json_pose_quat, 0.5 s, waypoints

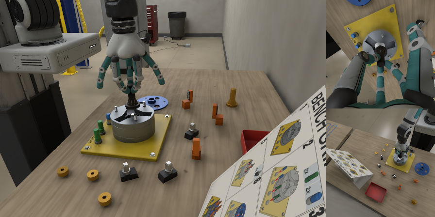R 412 -141 161, 0 0 -100, 27 -96 0, 14, tips 0 -15 146, 91 -29 145, 9 13 146, -9 12 146, -90 -29 145. Base. Camera 626 -697 392, -19 87 -46, 98 20 -4
{"arm": {"position": [0.412, -0.141, 0.161], "rotation": [0.002, 0.991, 0.137, -0.001], "gripper": 0.014, "thumb": [0.000, -0.015, 0.146], "index": [0.091, -0.029, 0.145], "middle": [0.009, 0.013, 0.146], "ring": [-0.009, 0.012, 0.146], "little": [-0.090, -0.029, 0.145]}, "base": [0.000, 0.000, 0.000]}

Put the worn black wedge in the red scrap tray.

{"arm": {"position": [0.512, -0.158, 0.175], "gripper": 0.000, "thumb": [0.000, 0.005, 0.134], "index": [0.090, -0.029, 0.145], "middle": [-0.001, -0.002, 0.135], "ring": [0.002, -0.004, 0.135], "little": [-0.089, -0.029, 0.145]}}
